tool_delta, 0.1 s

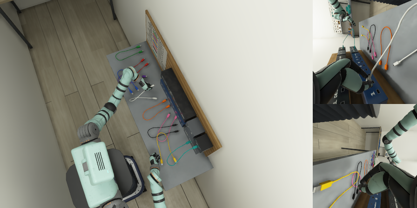R 47 1627 226, 55 71 45, -63 0 78, 0, tips 13 32 105, 14 47 106, 5 36 63. L -8 1564 718, 65 70 29, -41 0 91, 1, tips 13 -29 104, 13 -47 105, 5 -38 53. Base. Camera 2576, 2 94 35, 100 -2 0

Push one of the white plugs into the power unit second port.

R500500500t500500501i500500500m500500500 L534516520500500500499t501489497i502511496m500500500 B500500500
